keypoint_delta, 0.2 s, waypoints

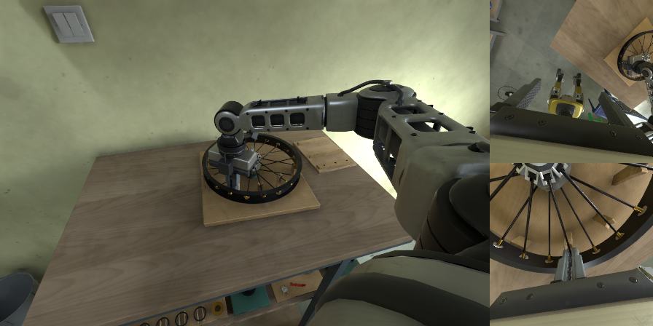R -33 430 424, -1 100 -4, 91 -1 -42, 4. L -266 -1 163, 0 100 0, 77 0 64, 110. Base. Head -39 39. Camera 508, 0 63 78, 100 0 0

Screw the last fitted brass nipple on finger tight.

R543510482423476531413491538 L500500500 B500500500 E501500
